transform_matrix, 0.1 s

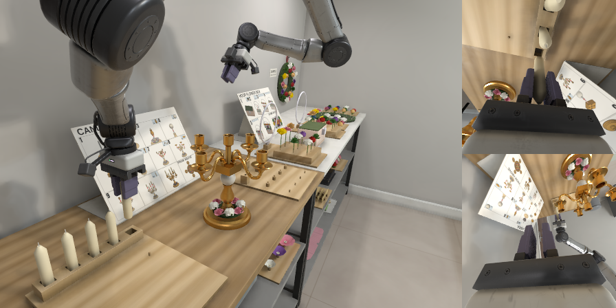R 222 -255 390, 29 50 -82, -86 50 0, 15. L 369 214 153, 0 0 -100, 95 -32 0, 20. Base. Camera 0 749 473, 19 -92 -34, -98 -21 2
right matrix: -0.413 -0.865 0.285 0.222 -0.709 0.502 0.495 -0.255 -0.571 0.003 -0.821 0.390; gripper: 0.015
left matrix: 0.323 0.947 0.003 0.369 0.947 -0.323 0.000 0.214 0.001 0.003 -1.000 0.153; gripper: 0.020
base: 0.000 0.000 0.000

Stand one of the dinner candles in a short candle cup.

right matrix: -0.414 -0.865 0.285 0.222 -0.709 0.502 0.494 -0.255 -0.571 0.003 -0.821 0.390
left matrix: 0.323 0.946 -0.001 0.367 0.946 -0.323 0.000 0.211 0.000 0.000 -1.000 0.195; gripper: 0.015
base: 0.000 0.000 -0.001
